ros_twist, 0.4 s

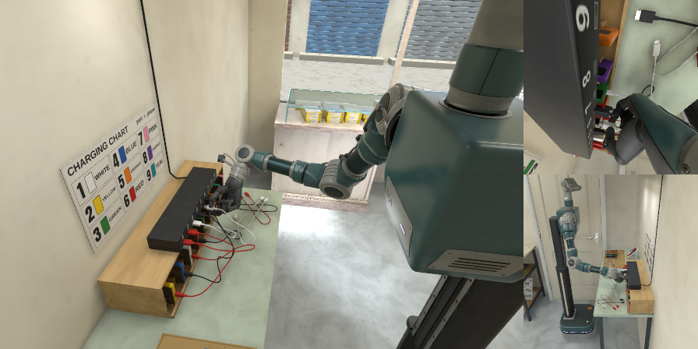R 518 -310 131, 47 88 -5, -10 0 -99, 0, tips 17 36 106, 19 55 109, 7 45 62, -10 43 56, -22 42 51. Base. Camera 285 386 731, 8 -84 -54, -99 -12 3

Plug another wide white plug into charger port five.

twist: {linear: {x: 0.025, y: 0.000, z: 0.000}, angular: {x: 0.00, y: 0.02, z: 0.00}}
gripper: {position: 0.000}
thumb: {thumb_x: 0.000, thumb_y: 0.000, thumb_z: 0.000}
index: {index_x: 0.000, index_y: 0.000, index_z: 0.000}
middle: {middle_x: 0.000, middle_y: 0.000, middle_z: 0.000}
ring: {ring_x: 0.000, ring_y: 0.000, ring_z: 0.000}
little: {little_x: 0.000, little_y: 0.000, little_z: 0.000}
cmd_vel: {linear: {x: 0.000, y: 0.000}, angular: {z: 0.000}}
